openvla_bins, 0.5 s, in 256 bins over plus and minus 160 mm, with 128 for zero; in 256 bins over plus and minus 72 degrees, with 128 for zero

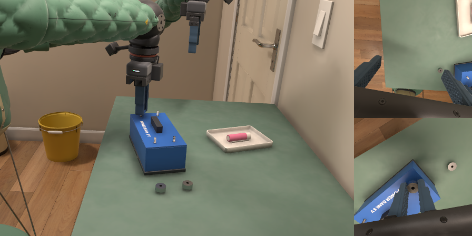R -86 -24 915, -7 92 37, 19 -36 91, 18. L 48 -210 1080, -7 92 38, -11 37 -92, 110. Camera 416, 7 -92 -38

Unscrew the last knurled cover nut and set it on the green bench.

128 128 128 133 58 99 22 128 128 128 128 128 128 255
